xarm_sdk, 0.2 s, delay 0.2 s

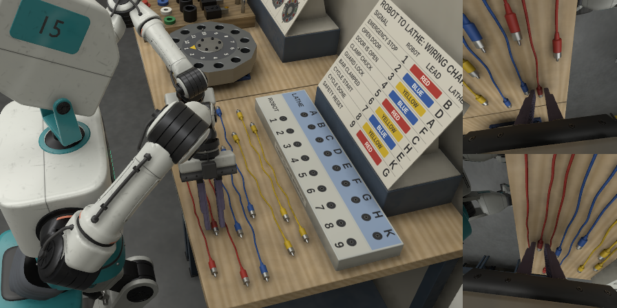R 353 -87 21, -3 -50 -87, 100 -6 0, 23. L 375 301 20, 2 50 -86, -100 5 1, 24. Base. Camera 184 -823 973, 20 69 -69, 96 -28 0
right.set_servo_cartesian([353.0, -87.2, 21.0, 179.9, 30.0, 86.8])
right.set_gripper_position(155)
left.set_servo_cartesian([374.6, 301.0, 20.4, 179.5, 30.2, -93.1])
left.set_gripper_position(156)
base.move(0.0, 0.0, 0.0)

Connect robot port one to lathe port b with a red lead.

right.set_servo_cartesian([353.0, -86.8, 17.9, 179.9, 30.0, 86.7])
right.set_gripper_position(2)
left.set_servo_cartesian([374.5, 301.0, 17.4, 179.6, 30.1, -93.1])
left.set_gripper_position(0)
